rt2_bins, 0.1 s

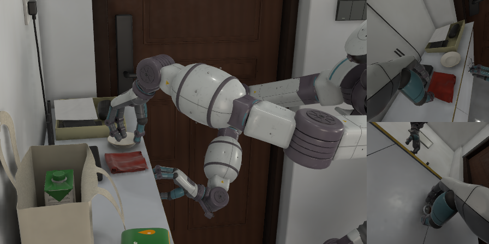R 836 -242 751, 98 -10 -19, 19 -2 98, 43, tips 21 27 153, 30 90 154, 6 90 155. L 932 3 1070, 0 0 -100, -74 68 0, 34, tips 21 -30 153, 29 -85 154, 6 -85 154. Camera 1044 1404 1679, -18 -91 -37, -98 19 1

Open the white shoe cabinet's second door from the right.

0 128 128 128 128 128 128 163 128 128 128 128 128 128 128 128 128 128 128 128 128 128 128 181 128 128 128 128 128 128 128 128 128
